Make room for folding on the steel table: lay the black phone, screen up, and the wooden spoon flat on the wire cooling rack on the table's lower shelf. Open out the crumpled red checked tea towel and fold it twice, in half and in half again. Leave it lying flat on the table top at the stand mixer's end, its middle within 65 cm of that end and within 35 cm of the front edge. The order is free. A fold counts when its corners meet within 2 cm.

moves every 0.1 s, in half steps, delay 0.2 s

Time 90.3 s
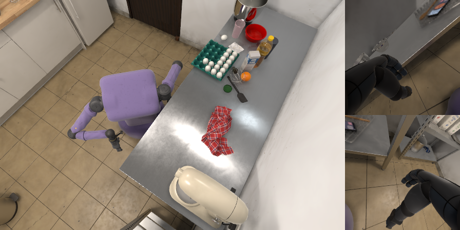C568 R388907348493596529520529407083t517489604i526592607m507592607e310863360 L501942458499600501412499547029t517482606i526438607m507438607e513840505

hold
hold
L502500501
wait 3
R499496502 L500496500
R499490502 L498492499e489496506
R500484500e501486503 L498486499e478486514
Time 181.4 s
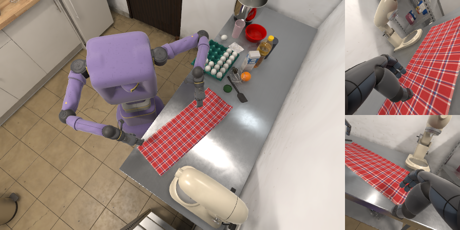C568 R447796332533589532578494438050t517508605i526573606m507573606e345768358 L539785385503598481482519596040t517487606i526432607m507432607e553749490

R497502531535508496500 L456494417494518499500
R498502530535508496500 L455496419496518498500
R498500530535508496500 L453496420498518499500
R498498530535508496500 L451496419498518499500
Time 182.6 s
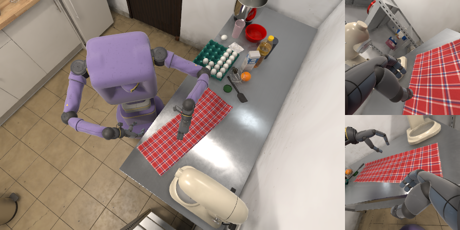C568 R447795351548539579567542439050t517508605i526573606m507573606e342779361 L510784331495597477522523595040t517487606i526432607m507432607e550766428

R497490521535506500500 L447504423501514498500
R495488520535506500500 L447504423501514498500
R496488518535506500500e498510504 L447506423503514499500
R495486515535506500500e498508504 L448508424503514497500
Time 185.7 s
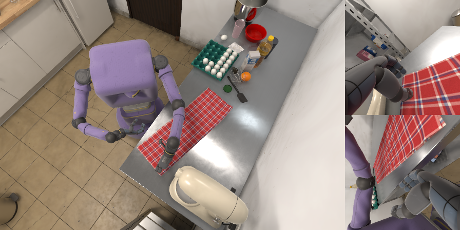C568 R446805359556482581561575474050t517508605i526573606m507573606e342816364 L484806291492599485545517587040t517487606i526432607m507432607e511792385

hold
hold
hold
R494490513519496502500 L499500502503502499500
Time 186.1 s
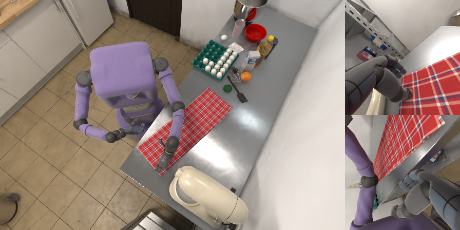C568 R446804359556482581561574474050t517508605i526573606m507573606e342817364 L483805292492598484546518587040t517487606i526432607m507432607e511793385

R489480526540492503500
R482474529557490504500 L497498503503502499500
R478470530568488504500 L497500503503502499500
R476466524576486506500 L497500503503504497500
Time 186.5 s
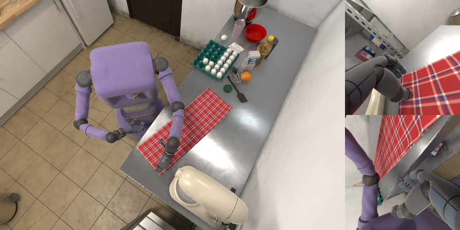C568 R444802362554467577561579492050t517508605i526573606m507573606e342819366 L483806291493599486547516587040t517487606i526432607m507432607e510792385

R476462515582484508500 L497500503503504497500
R473462506584482509500 L495500502503504497500
R473464497584482509500 L495500502505504498500
R473468486584482509500 L497500503506506496500
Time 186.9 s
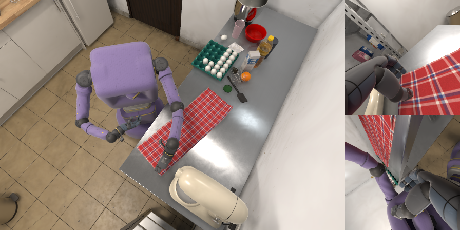C568 R439793365549430552555571543050t517508605i526573606m507573606e340825371 L483806291494599488549513586040t517487606i526432607m507432607e509790384

R475474478584480509500 L497500503506506496500
R476480470584480507500e491520525 L497502503506506496500
R476486461585480505500e489518526 L497500503505504498500
R477494454585478505500 L497500503505504498500
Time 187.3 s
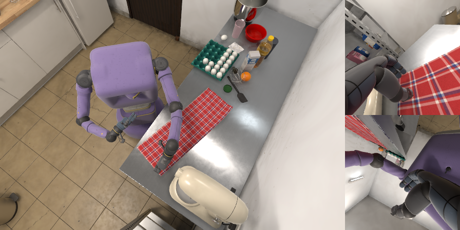C568 R433787360550414508542533584050t517508605i526573606m507573606e338830377 L482807291496600493553508584040t517487606i526432607m507432607e506787382

R478502451583478505500 L497500503503504497500
R479510449580480503500 L497500503503504497500
R480514452572482500500 L498500504503502497500
R484516458563486497500 L497498503503502499500
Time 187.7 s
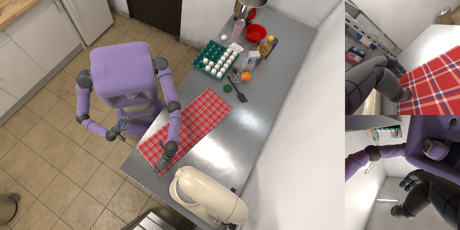C568 R429787349556425464528476593050t517508605i526573606m507573606e335835383 L481808291498600497556504583040t517487606i526432607m507432607e503784381

R487518466551488499500 L498498505503502499500
R491510481529494500500
R497502497509498500500 L500498504
hold
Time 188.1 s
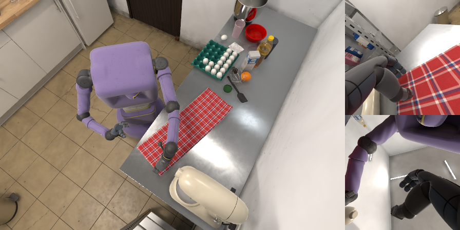C568 R425791339560445442518438577050t517508605i526573606m507573606e334837388 L481808291499600499557501582040t517487606i526432607m507432607e502782380

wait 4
R501496503
hold
hold
hold
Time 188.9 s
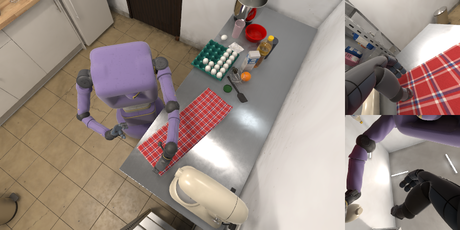C568 R425791339560446441518437576050t517508605i526573606m507573606e334837388 L481808291499600499557501582040t517487606i526432607m507432607e502782380

L500500504
L500504504
L499506506
L499506506
L501506507498500499500
L502506505
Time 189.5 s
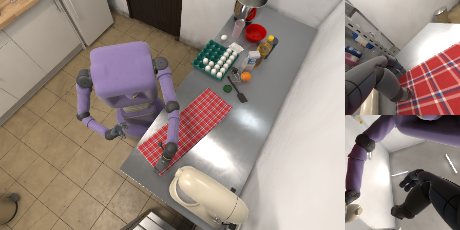C568 R425791339560446441518437576050t517508605i526573606m507573606e334837388 L481809291499600499557501582040t517487606i526432607m507432607e502783380

L500508504
L498508505
L499508506
L500496504
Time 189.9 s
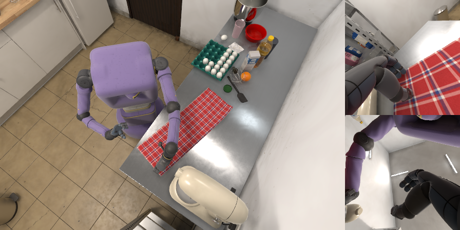C568 R425791339560446441518437576050t517508605i526573606m507573606e334837388 L481811291499600498557502582040t517487606i526432607m507432607e503785381

Li500501500m500501500
hold
hold
hold
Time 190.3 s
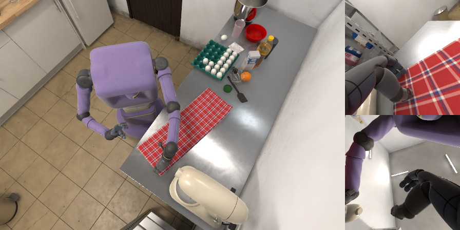C568 R425791339560446441518437576050t517508605i526573606m507573606e334837388 L481811291499600498557502582039t517487606i526432607m507432607e503785381

hold
L500500504
L500502504
L500504504
L500506504
Li500499500m500499500
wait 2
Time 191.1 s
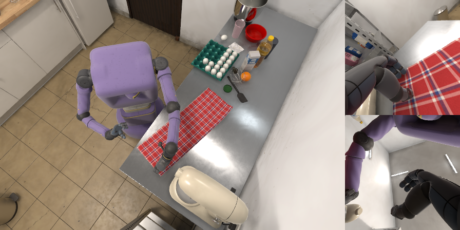C568 R425791339560446441518437576050t517508605i526573606m507573606e334837388 L481811291499600498557502582039t517487606i526433606m507433606e503785381

hold
Lt500495500i500505500m500505500
hold
L500506504t500495500
Lt500496500i500505500m500505500
Lt500496500
Lt500495500i500504500m500504500
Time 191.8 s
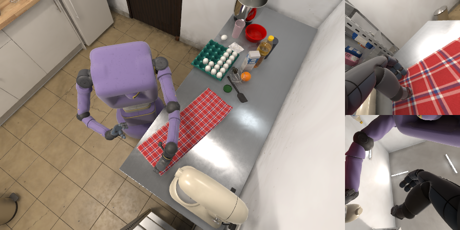C568 R425791339560446441518437576050t517508605i526573606m507573606e334837388 L481811291499600498557502582031t517484606i526438606m507438606e503785381

L500506504t500495500i500504500m500504500
Lt500495500i500504501m500504501
Lt500494500i500504501m500504501
Li500504500m500504500
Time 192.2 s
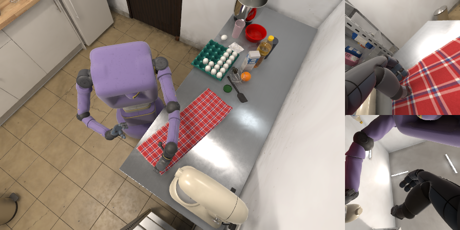C568 R425791339560446441518437576050t517508605i526573606m507573606e334837388 L481811291499600498557502582022t516480606i526443606m507443606e502785381

Lt500494500i500505500m500505500
Lt501494500i500505500m500505500
Lt501493499i500505500m500505500
Lt501493499i500505500m500505500
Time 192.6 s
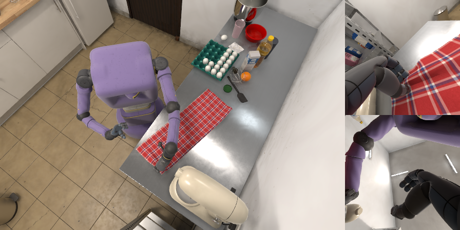C568 R425791339560446441518437576050t517508605i526573606m507573606e334837388 L481811291499600498557502582012t516475606i526448606m507448606e502785381

Lt500493499i500505500m500505500
Li500505500m500505500
L502506505t501499500i500505500m500505500
Lt501497499i500501500m500502500
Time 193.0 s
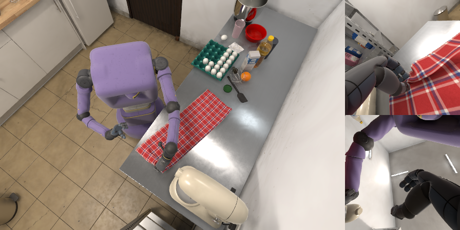C568 R425791339560446441518437576050t517508605i526573606m507573606e334837388 L481811291499600498557502582005t516473606i526452607m507452607e502785381

Lt502485495i500508496m500505498
Lt503471489i500516491m500509496
Lt505462480i500522485m500513493
hold
hold
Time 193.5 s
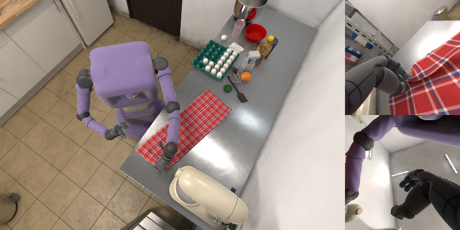C568 R425791339560446441518437576050t517508605i526573606m507573606e334837388 L481811291499600498557502582000t516471606i526455606m507455606e503785381

Lt505465481
Li500521486
Lt505465481
hold
hold
hold
L500504504
hold
L500506504
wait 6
R497504497507498499500 L492502499497500503500
R494510489516498498500 L485498495495500506500
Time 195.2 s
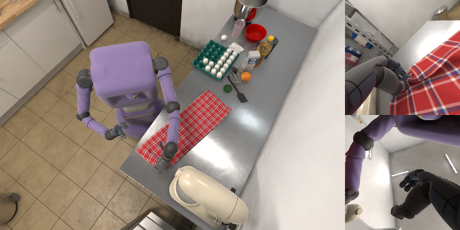C568 R425791339560446441518437576050t517508605i526573606m507573606e334837388 L481811291499600498557502582000t516470606i526455606m507455606e503785381

R490516483525498498500 L479498493492500507500
R490518478529496498500 L475498493490500507500
R488520477532496497500 L475496493491500505500
R488524477535496496500 L475498493493500506500
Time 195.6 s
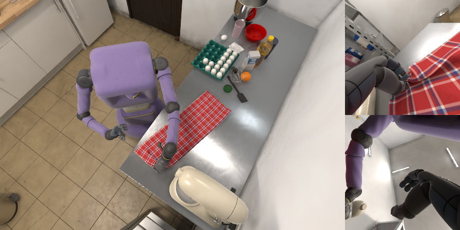C568 R424795336561454435516427567050t517508605i526573606m507573606e333839391 L478811289495600494557508582000t516470606i526455606m507455606e502787381

R488528477535494496500 L473498492491500505500
R488530477535494496500 L472498494490500507500
R489532480533496495500 L475498493490500507500
R491532481533496495500 L475496493493500506500
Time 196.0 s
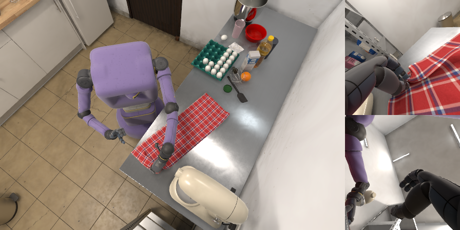C568 R422801330562469428511412547050t517508605i526573606m507573606e333841395 L472811287492599488557515581000t516469606i526455606m507455606e500789381

R488532482533494495500 L475498493493500506500
R488536484534494493500 L473498492491500505500
R489536486534494493500 L475498493491500505500
R490534487531494494500 L475498493491500505500
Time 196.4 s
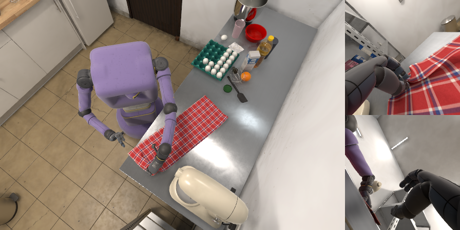C568 R419809325564485425506403524050t517508605i526573606m507573606e333843399 L467811285487598482556522580000t516469606i526455606m507455606e497790380

R493526490525496494500 L475498493490500507500
R494522493520498496500 L474498495493500506500
R496510498512498499500 L486498498
L495498502497500501500
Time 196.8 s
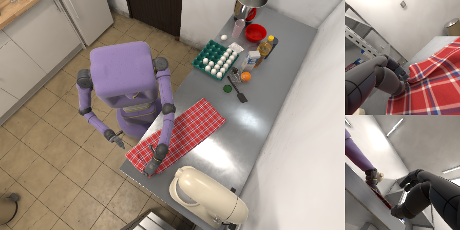C568 R417817322567498426500400503050t517508605i526573606m507573606e333844402 L461810282483596476555529578000t516469606i526455606m507455606e494791380

hold
hold
hold
hold
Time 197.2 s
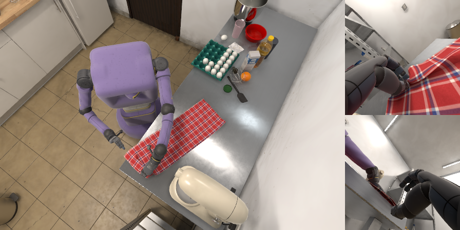C568 R417818322567500426500400500050t517508605i526573606m507573606e332844402 L460810282482595475554531578000t516469606i526455606m507455606e494792380

R510498487498506499500 L498498504
R520498474498514499500 L497496503
R527496468500516500500 L495494502
R528496467500516500500 L492494503
R525496468500516500500 L491494505
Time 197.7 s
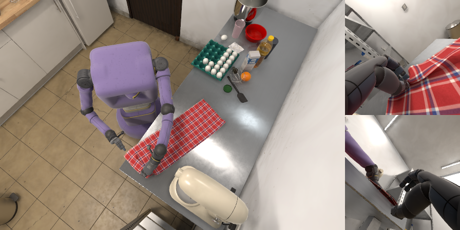C568 R420818318562500422500400500050t517508605i526573606m507573606e340846402 L459810281482595475554530578000t516469606i526455606m507455606e494791380

R522496470500514500500 L494494504
R514496484499508502500 L496496505
R504498495
R499498502500502500500
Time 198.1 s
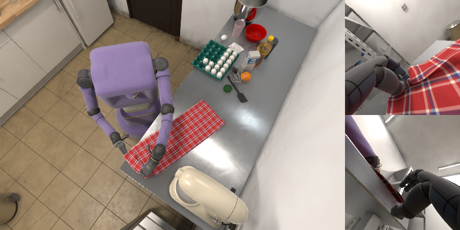C568 R424818311554499416500400500050t517508605i526573606m507573606e350847400 L458810281482595475554531578000t516469606i526455606m507455606e493791380

hold
hold
hold
R503498499
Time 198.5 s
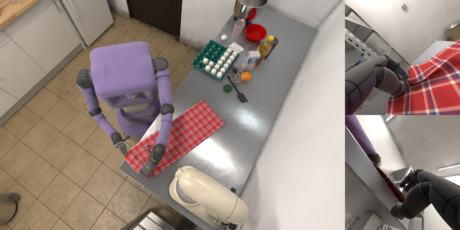C568 R425818311553500415500400501050t517508605i526573606m507573606e351847400 L458810281482595475554531578000t516469606i526455606m507455606e493791380

R504498495
R505498494
R505498494500498500500
R504496495
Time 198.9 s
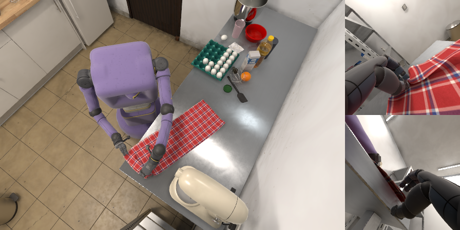C568 R425818309553500415500400500050t517508605i526573606m507573606e351847399 L458810281482595475554531578000t516469606i526455606m507455606e493791380

R504498495
R503498497
R499496502
hold
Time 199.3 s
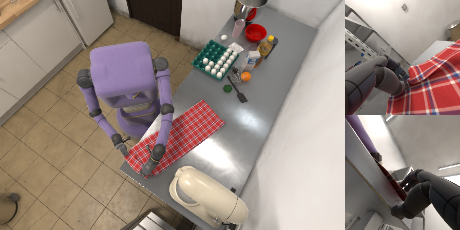C568 R426818308554500416500400500050t516508605i526573606m507573606e352846398 L458810282482595475554531578000t516469606i526455606m507455606e493791380

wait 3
R501498503t501499500
Rt501504500i500496500m500496500
R499494502t501506500i500495500m500495500
R498492504i500495500m500495500
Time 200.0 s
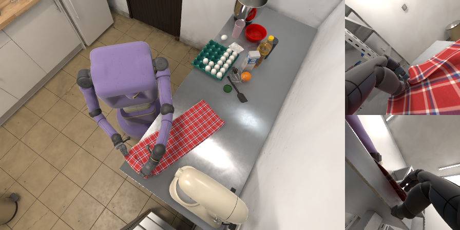C568 R426818308553500416500400500050t516508605i526573606m507573606e351846398 L458810281482595475554531578000t516469606i526455606m507455606e493791380

R498488504t500501500i500495500m500495500
R498486504t500501500i500495500m500495500
R498484504t500501500i500495500m500495500
R499486502t500502500i500495500m500495500
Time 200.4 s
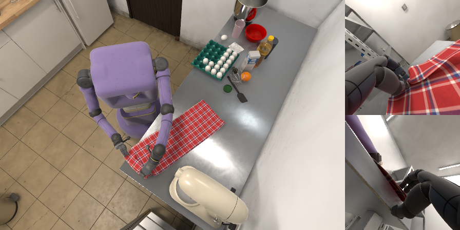C568 R426817309554500416500400500045t516507605i526567606m507567606e351847399 L458810281482595475554531578000t516469606i526455606m507455606e493791380

R499486502t501503500i500495500m500495500
R499486502t501503500i500495500m500495500
R501486503t500503500i500495500m500495500
R501486503t500503500i500495500m500495500
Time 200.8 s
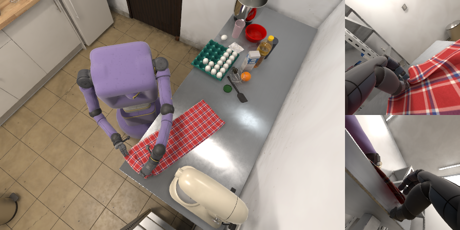C568 R425815309554500416500400500044t517502605i526561606m507561606e352847399 L458810281482595475554531578000t516469606i526455606m507455606e493791380

R500484504t500503500i500496500m500496500
R498484504t500503500i500496500m500496500
R499488502t501501500i500496500m500496500
Ri500496500m500496500
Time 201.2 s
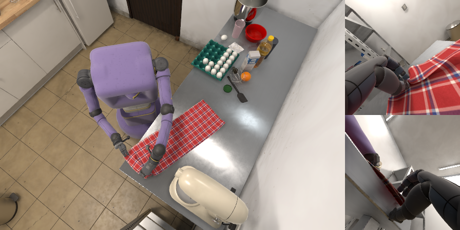C568 R425813309553499415500400501039t516501605i526555606m507555606e352847399 L458810281482595475554531578000t516469606i526455606m507455606e493791380

Ri500496500m500496500
R501500503i500496500m500496500
Ri500495500m500495500
Ri500495500m500495500
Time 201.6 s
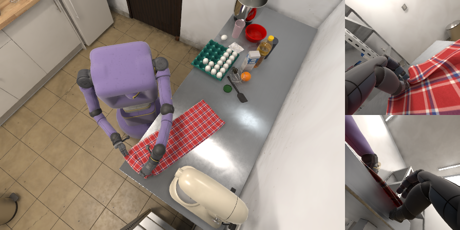C568 R425813309553500415500400500035t516500605i526550606m507550606e352847399 L458810281482595475554531578000t516469606i526455606m507455606e493791380

Rt500503500i500497500m500498500
Rt500511500i500497498m500499499
Rt501524499i500490494m500495497
Rt503536494i500481489m500490495
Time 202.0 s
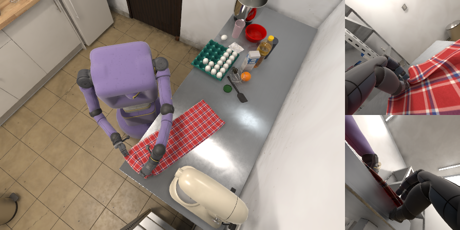C568 R425813309553500415500400500029t516501605i526546606m507546606e352847399 L458810281482595475554531578000t516469606i526455606m507455606e493791380

Rt504537490i500478487m500487495
Rt503528490i500481490m500489497
Rt503524491i500484491m500492498
Rt503529489i500483489m500492497
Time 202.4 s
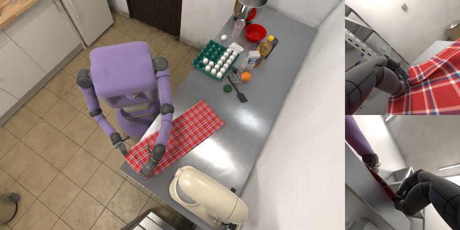C568 R425813309553500415500400500000t517523604i526537603m507537603e352847399 L458810281482595475554531578000t516469606i526455606m507455606e493791380

Rt504531487i500483488m500492496
hold
R497504501t503525491i500491493m500499498
R495508502t501508498i500512501m500517503
R495510502t500491501i500528503m500532503
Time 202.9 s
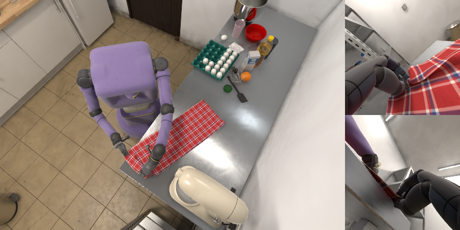C568 R425813309554500416500400500000t517522605i526536604m507536604e352847399 L458810281482595475554531578000t516469606i526455606m507455606e493791380

R495510502t500485501i500531502m500527502
R497510503i500523500m500518500
R498510504t500492500i500510499m500510499
L498496505
